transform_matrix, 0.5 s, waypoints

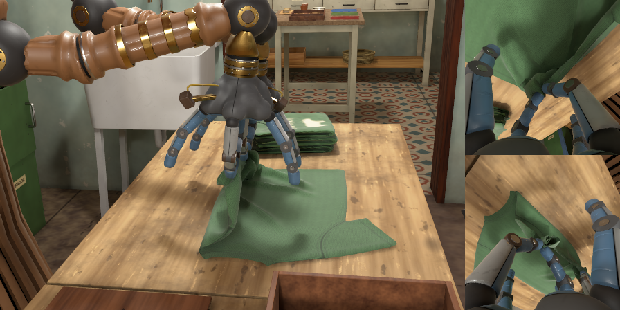R 558 -199 112, -12 2 -99, 10 99 1, 0, tips 0 -12 174, 116 0 177, 0 7 172, -116 0 177. L 577 13 68, -12 2 -99, -19 -98 0, 1, tips 0 12 174, 115 0 177, 0 -8 173, -116 0 177. Camera 611 -1205 500, -5 94 -34, 100 4 -3
right matrix: -0.987 0.103 -0.121 0.558 0.101 0.995 0.021 -0.199 0.123 0.009 -0.992 0.112; gripper: 0.000; thumb: 0.000 -0.012 0.174; index: 0.116 0.000 0.177; middle: 0.000 0.007 0.172; ring: -0.116 0.000 0.177
left matrix: 0.974 -0.191 -0.118 0.577 -0.190 -0.982 0.024 0.013 -0.121 -0.001 -0.993 0.068; gripper: 0.001; thumb: 0.000 0.012 0.174; index: 0.115 0.000 0.177; middle: 0.000 -0.008 0.173; ring: -0.116 0.000 0.177

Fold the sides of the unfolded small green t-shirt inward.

right matrix: -0.989 0.052 -0.138 0.575 0.049 0.999 0.022 -0.200 0.139 0.015 -0.990 0.102; thumb: 0.000 0.003 0.164; index: 0.115 0.000 0.177; middle: 0.000 -0.013 0.157; ring: -0.116 0.000 0.176
left matrix: 0.972 -0.191 -0.138 0.585 -0.190 -0.982 0.025 0.014 -0.140 0.002 -0.990 0.063; gripper: 0.000; thumb: 0.000 -0.003 0.163; middle: 0.000 0.015 0.156
